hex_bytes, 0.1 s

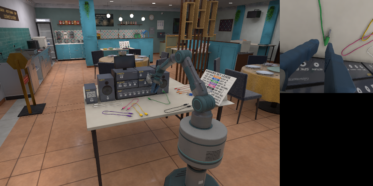R 126 625 1665, -32 95 -6, -85 -31 -42, 21. Base. Camera 1511, 0 36 93, 100 1 0

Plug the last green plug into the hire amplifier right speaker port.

7EB8188947D080C805C50800800800
